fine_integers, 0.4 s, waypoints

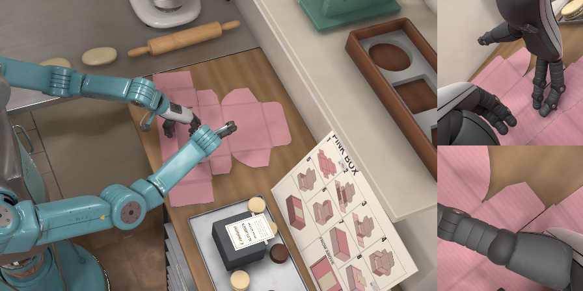R 605 29 975, 10 91 -41, -4 -41 -91, 80, tips 118 9 61, 21 104 125, 3 105 126. L 567 65 962, 1 0 -100, -98 21 -1, 50, tips 15 -14 124, 21 -79 125, 4 -79 125. Base. Camera 242 -851 2353, 25 50 -83, 93 -37 6
60541,2882,97532,-19939,1022,-757,8049,11761,908,6107,2084,10400,12479,342,10513,12561,56669,6453,96166,-19678,24399,-63,5016,1501,-1413,12379,2114,-7948,12534,404,-7909,12478,0,0,0

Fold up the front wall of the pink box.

60433,2982,97085,-19878,1080,-711,8492,11794,896,6125,2137,10581,12397,213,11420,12378,55285,6770,97067,-19568,24276,-434,4706,1528,-1716,12411,2040,-7931,12553,403,-7948,12455,-9,1,0
